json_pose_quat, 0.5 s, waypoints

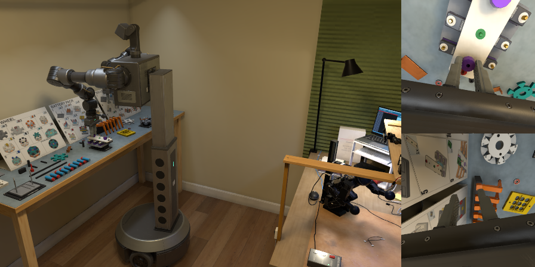R 455 -370 193, 0 0 -100, -100 -6 0, 34. L 363 77 92, 0 0 -100, 4 100 0, 22. Base. Camera -817 1913 900, 21 -91 -36, -97 -23 0
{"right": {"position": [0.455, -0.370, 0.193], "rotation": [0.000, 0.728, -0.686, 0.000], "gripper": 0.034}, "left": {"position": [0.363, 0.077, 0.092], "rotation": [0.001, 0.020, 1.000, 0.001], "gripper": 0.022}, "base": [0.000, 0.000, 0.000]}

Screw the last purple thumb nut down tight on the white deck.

{"right": {"rotation": [0.000, 0.729, -0.685, 0.001]}, "left": {"position": [0.363, 0.076, 0.093], "rotation": [0.001, -0.187, 0.982, 0.001], "gripper": 0.035}, "base": [0.000, 0.000, -0.001]}
